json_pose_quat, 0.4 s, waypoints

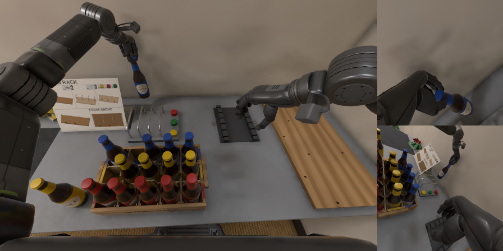R 349 -178 1101, 2 3 -100, 71 70 4, 43, tips 15 18 125, 21 76 125, 3 76 125, -13 76 121, -27 79 109. L 716 250 1088, 5 0 -100, -100 8 -5, 19, tips 15 -32 124, 21 -65 126, 4 -66 125, -13 -59 122, -28 -62 109. Base. Head 0 52. Camera 74 0 1432, 61 0 -79, 0 -100 0
{"right": {"position": [0.349, -0.178, 1.101], "rotation": [0.006, 0.387, 0.922, 0.017], "gripper": 0.043, "thumb": [0.015, 0.018, 0.125], "index": [0.021, 0.076, 0.125], "middle": [0.003, 0.076, 0.125], "ring": [-0.013, 0.076, 0.121], "little": [-0.027, 0.079, 0.109]}, "left": {"position": [0.716, 0.250, 1.088], "rotation": [0.020, -0.678, 0.734, -0.018], "gripper": 0.019, "thumb": [0.015, -0.032, 0.124], "index": [0.021, -0.065, 0.126], "middle": [0.004, -0.066, 0.125], "ring": [-0.013, -0.059, 0.122], "little": [-0.028, -0.062, 0.109]}, "base": [0.000, 0.000, 0.000], "head": [0.001, 0.900]}

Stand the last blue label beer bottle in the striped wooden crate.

{"right": {"thumb": [0.015, 0.018, 0.124], "index": [0.021, 0.075, 0.125], "middle": [0.004, 0.076, 0.125], "little": [-0.027, 0.078, 0.109]}, "left": {"position": [0.701, 0.247, 1.140], "rotation": [0.018, -0.669, 0.743, -0.018], "gripper": 0.004, "thumb": [0.017, -0.047, 0.119], "index": [0.020, -0.054, 0.123], "middle": [0.004, -0.060, 0.123], "little": [-0.028, -0.061, 0.109]}, "head": [-0.002, 0.900]}
